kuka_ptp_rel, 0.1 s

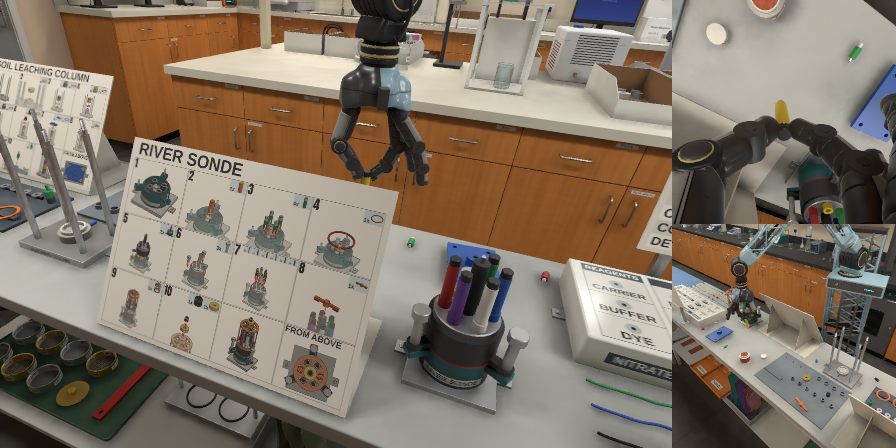R joints 20 45 -21 92 21 47 27, 658 -414 210, 0 0 -100, 22 -97 0, 7, tips 0 -16 175, 30 96 176, 0 14 178, -30 94 176. Torso joints 606. Base. Camera 3 -413 480, 86 6 -51, 11 -99 6

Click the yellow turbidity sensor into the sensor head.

PTP_REL {A1 1.50, A2 -0.14, A3 -0.04, A4 -0.18, A5 -0.11, A6 0.31, A7 -1.41}
GRIP(0.0)
SET_thumb({thumb_x 0.0, thumb_y -6.0, thumb_z 3.0})
SET_index({index_x 0.0, index_y -1.6, index_z 0.8})
SET_middle({middle_x 0.0, middle_y 7.0, middle_z 6.0})
SET_ring({ring_x 0.0, ring_y -2.0, ring_z 0.0})
